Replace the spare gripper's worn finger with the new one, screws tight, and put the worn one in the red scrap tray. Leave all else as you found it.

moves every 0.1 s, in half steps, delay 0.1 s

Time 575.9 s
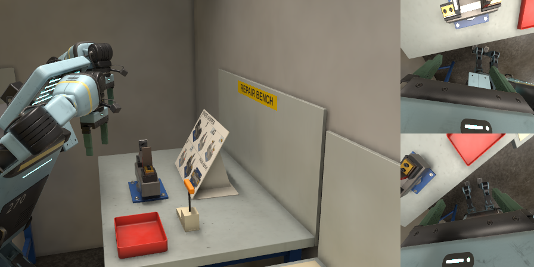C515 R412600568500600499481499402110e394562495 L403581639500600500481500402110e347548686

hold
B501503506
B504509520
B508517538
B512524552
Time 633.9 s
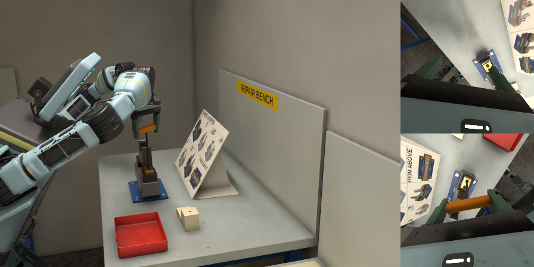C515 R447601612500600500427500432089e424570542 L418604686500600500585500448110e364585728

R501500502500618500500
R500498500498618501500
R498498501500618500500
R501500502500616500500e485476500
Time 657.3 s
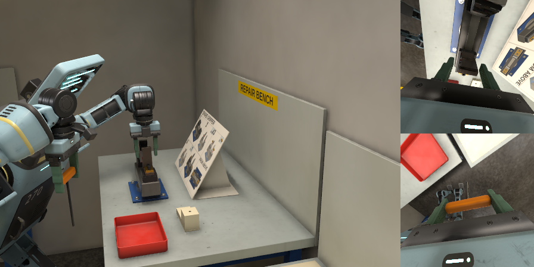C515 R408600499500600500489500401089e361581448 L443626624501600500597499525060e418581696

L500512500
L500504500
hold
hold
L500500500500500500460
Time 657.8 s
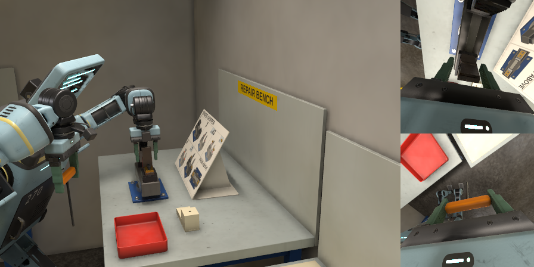C515 R408600499500600500489500401089e361581448 L443629624501600500597499525060e418582697

L500500500500500500460
L500500500500500500460
L500500500500500500460
L500500500500500500490
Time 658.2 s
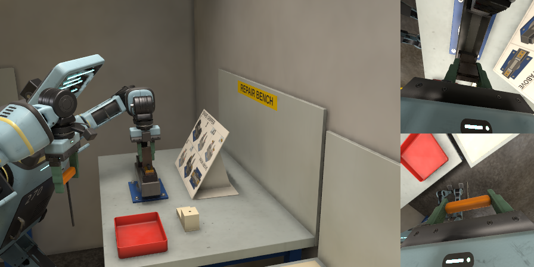C515 R408601499500600500489500401089e361581448 L443629624501600500597499525036e418582697

L498500501500500500490
L498500501500500500490
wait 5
L500490500
L500476500
L499460498
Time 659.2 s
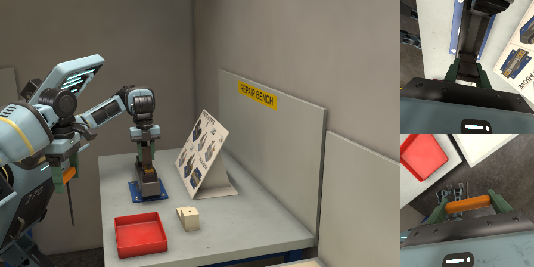C515 R408601499500600500489500401089e361581448 L443629624501600500597499525036e418581697

L498448496
L501456478498500501500
L501478445e521472455
L502500418e535472431
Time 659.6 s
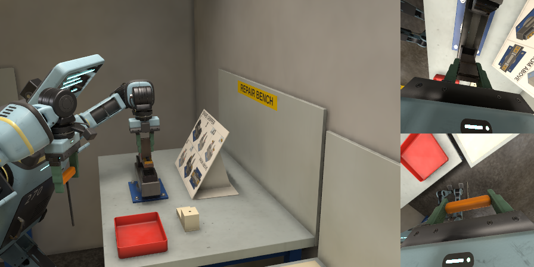C515 R408600499500600500489500401089e361581448 L443619621500600500597500525036e419578694

L502518403e541480420
L503528400e541488416
L503530400e537492413
L501530401e534498410
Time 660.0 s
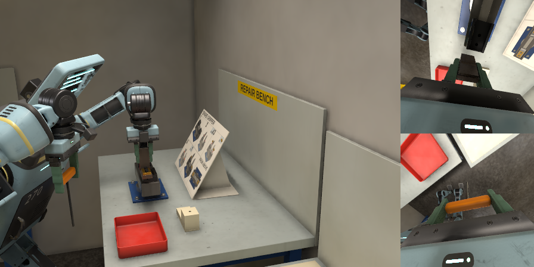C515 R408601499500600500489500401089e361581448 L444623603500600500597500524036e427573678

L501532401e528502408
L502530398e522502404
L504530397
L503530400
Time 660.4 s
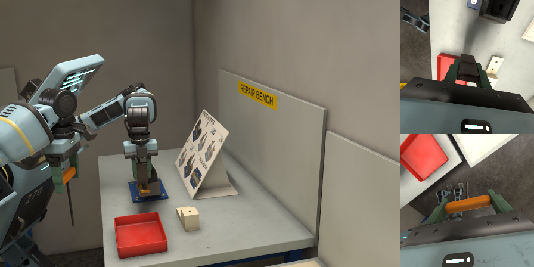C515 R408601499500600500489500401089e361581448 L444630578500600500597500525036e433573657

L502530403
L502528409
L503528420
L501530445
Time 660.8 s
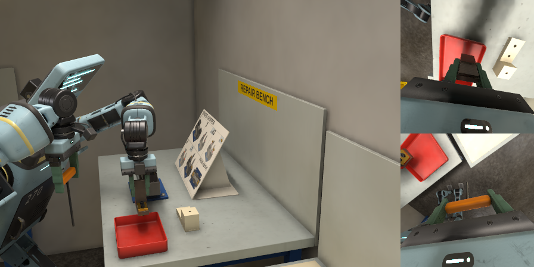C515 R408601499500600500489500401089e361581448 L445637558500600500597500525036e436577636

L501534473
L502528495
L501514502
hold
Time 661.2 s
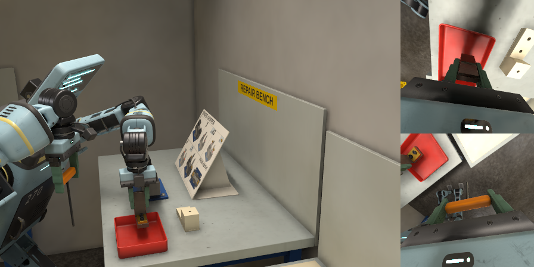C515 R408601499500600500489500401089e361581448 L445643552500600500597500525036e436581629

hold
hold
L502518499
L502540499500502500500
L500548500e505518496
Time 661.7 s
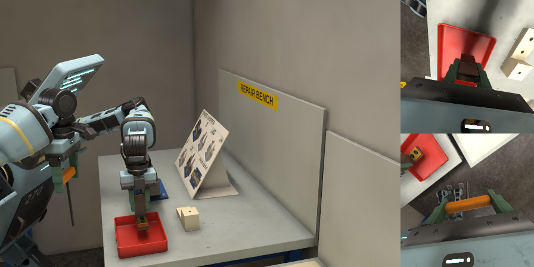C515 R408600499500600500489500401089e361581448 L445647552500600500597500525036e437582629

L498540501e504514498
L498530501e504512498
L500522500
L500510500
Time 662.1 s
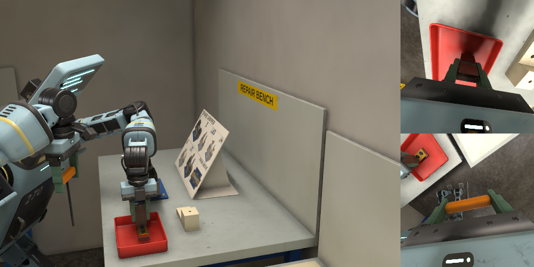C515 R408600499500600500489500401089e361581448 L445655552500600500597500524036e438586628

hold
hold
L500498500
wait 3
L500500500500500500524
hold
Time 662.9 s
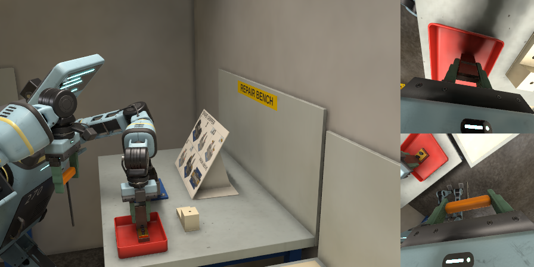C515 R408601499500600500489500401089e361581448 L445656552500600500597500524036e438587628

hold
hold
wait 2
L500492500
L500476500
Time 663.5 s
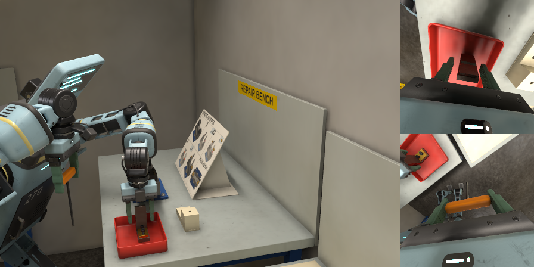C515 R408601499500600500489500401089e361581448 L445656552500600500597500524060e438587628

L502452504500498500500
L502430510500494500500
L505418526499484498500
L508420551500470500500
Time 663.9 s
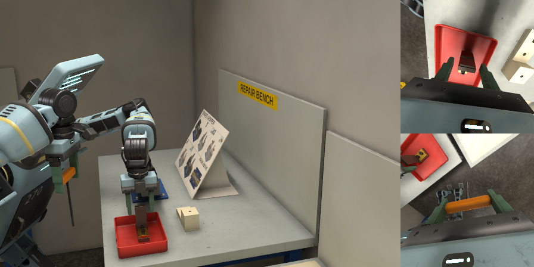C515 R408601499500600500489500401089e361581448 L445649553500600500597500525060e437582629

L510432575500456500500
L512450589500450500500e487458583
L513468597501448502500
L516484603501448502500
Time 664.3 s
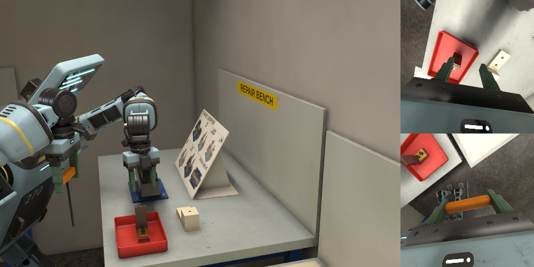C515 R408600499500600500489500401089e361581448 L447632568501600499585500553060e434573644

L517496604501448502500
L517500604500448500500
L515500605500448500500
L515500605501450502500e475516590
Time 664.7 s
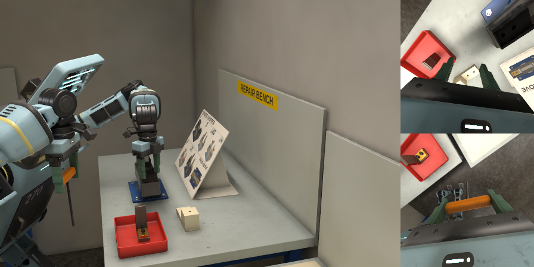C515 R408601499500600500489500401089e361581448 L451630590500600499558500581060e431571665

L514500603501450502500e474524587
L516500603502450499500e472530583
L515500605502450499500e467536583
L515500605501450502500
